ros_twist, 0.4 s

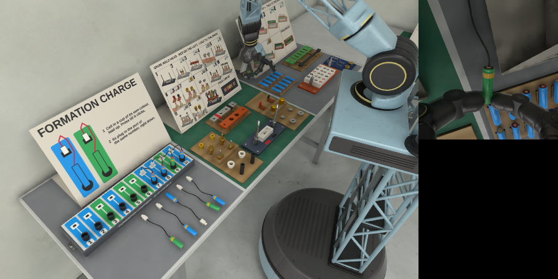R 544 -367 42, -15 -12 -98, -56 -80 19, 6, tips 0 -17 158, 30 109 169, 0 13 160, -30 100 174. Base. Camera 245 956 915, 27 -66 -70, -92 -38 1

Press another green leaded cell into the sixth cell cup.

twist: {linear: {x: -0.039, y: 0.016, z: 0.091}, angular: {x: 0.00, y: 0.00, z: 0.00}}
gripper: {position: 0.000}
thumb: {thumb_x: 0.000, thumb_y: 0.000, thumb_z: 0.000}
index: {index_x: 0.000, index_y: 0.000, index_z: 0.000}
middle: {middle_x: 0.000, middle_y: 0.000, middle_z: 0.000}
ring: {ring_x: 0.000, ring_y: 0.000, ring_z: 0.000}
cmd_vel: {linear: {x: 0.000, y: 0.000}, angular: {z: 0.000}}
